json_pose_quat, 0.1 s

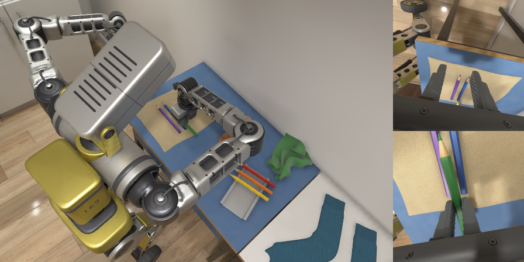R 396 11 867, 0 -1 -100, 100 -10 0, 13. L 393 312 923, -5 -34 -94, 99 -14 0, 39. Base. Camera -84 -361 1789, 45 28 -85, 67 -73 11
{"right": {"position": [0.396, 0.011, 0.867], "rotation": [0.001, 0.741, 0.672, -0.004], "gripper": 0.013}, "left": {"position": [0.393, 0.312, 0.923], "rotation": [0.114, 0.744, 0.645, -0.130], "gripper": 0.039}, "base": [0.000, 0.000, 0.000]}

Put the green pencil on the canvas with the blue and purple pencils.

{"right": {"position": [0.399, 0.054, 0.867], "rotation": [-0.001, 0.749, 0.662, 0.001], "gripper": 0.009}, "left": {"position": [0.393, 0.313, 0.923], "rotation": [0.115, 0.744, 0.645, -0.130]}}
